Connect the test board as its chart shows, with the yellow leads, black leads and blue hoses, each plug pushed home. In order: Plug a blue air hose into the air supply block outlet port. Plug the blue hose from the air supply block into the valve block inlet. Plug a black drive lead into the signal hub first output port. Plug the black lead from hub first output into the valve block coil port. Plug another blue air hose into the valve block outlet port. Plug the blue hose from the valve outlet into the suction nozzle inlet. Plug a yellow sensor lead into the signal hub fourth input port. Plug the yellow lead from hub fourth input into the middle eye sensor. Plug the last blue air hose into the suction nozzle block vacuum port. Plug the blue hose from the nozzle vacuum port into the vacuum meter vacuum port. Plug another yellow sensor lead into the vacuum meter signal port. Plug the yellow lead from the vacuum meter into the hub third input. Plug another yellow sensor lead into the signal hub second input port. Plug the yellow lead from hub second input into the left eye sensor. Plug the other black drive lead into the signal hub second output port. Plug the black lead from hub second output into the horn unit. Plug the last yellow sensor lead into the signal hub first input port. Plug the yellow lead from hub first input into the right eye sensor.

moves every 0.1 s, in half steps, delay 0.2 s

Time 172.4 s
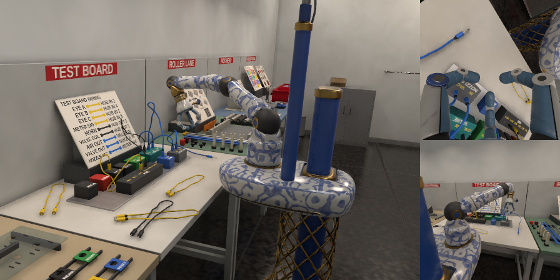C514 R483603716545586475494474404037t500472632i523513632m477513632e521546686

R500500500t500499501i502501501m498501501
Ri502501501m498501501
R500500500500498500500
B500493500
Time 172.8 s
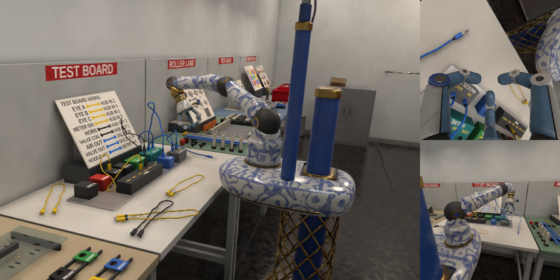C514 R483603716546585474495473404032t500475632i520512632m480512632e520546685

B500482500
B500471500
R502500502 B500462501
B500459501
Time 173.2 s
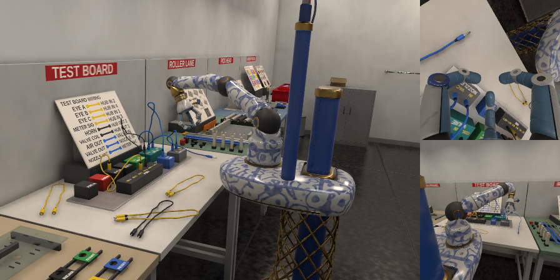C514 R485603721546585475496474404035t500474633i522513633m478513632e523546692

B500460500
B500465500
B500474501
B500486500
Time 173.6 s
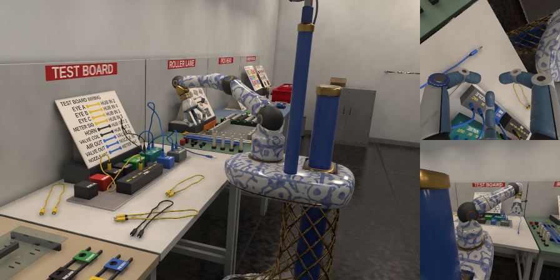C514 R491603738546585474496473404035t500474633i522513633m478513632e528545708

hold
hold
hold
hold
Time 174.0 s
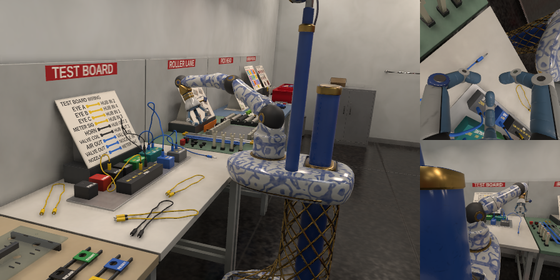C514 R492603742546585474496473404035t500474633i522513633m478513632e530545712

hold
R500506500
R504544500e500504502
R508586503e498510502
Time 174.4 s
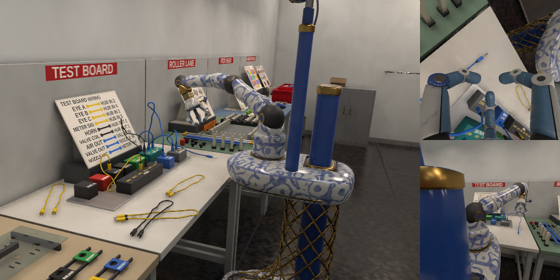C514 R492603743546585475496473404035t500474633i522513633m478513632e530546712

R508598503
R508590501
R506568500
R504544502
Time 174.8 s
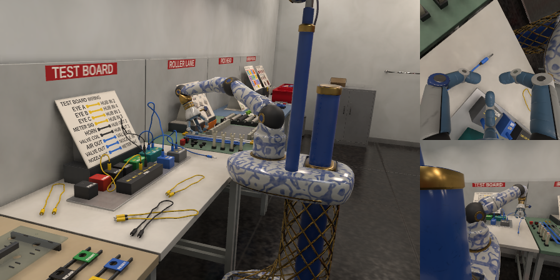C514 R494621743547584474496473404036t500474633i522513633m478513633e529551713

R502522502
hold
hold
hold
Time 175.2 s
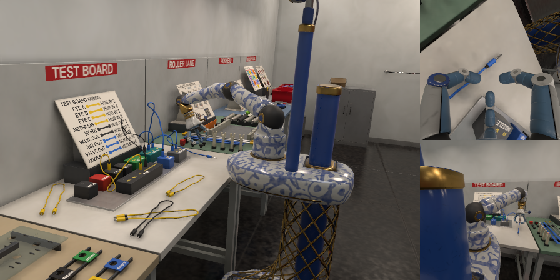C514 R495630743547585474496473404036t500474633i522513633m478513633e529554714

R513522491502498500500t500506500i496497500m504497500
R525546484
R531552484500498502500i496497500m504498500
R527552486t500500499i498499499m502499499
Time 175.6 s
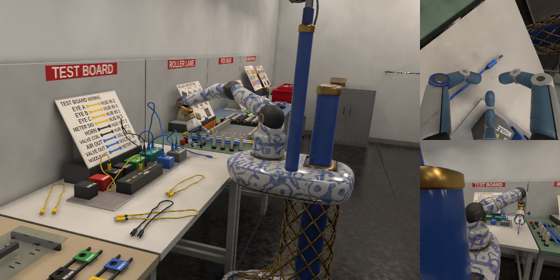C514 R498635741547585476497474403029t500478633i520511633m480511633e532553715

R523542488t500503498i493497496m507496496
R517532489500500500500t500499500i498499499m502499499
R513526493t500503498i494497497m506497497
R508524497t500499501i503502502m497502502e508514507
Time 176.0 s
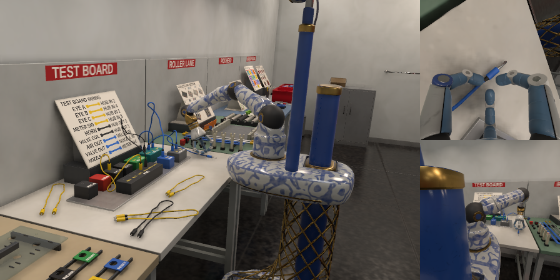C514 R503644738547585476497474403020t500481631i515509630m485508630e536554717

R506518496t500499501
R504512498
Ri502501501
R502508498t500502502i498499501m501499502
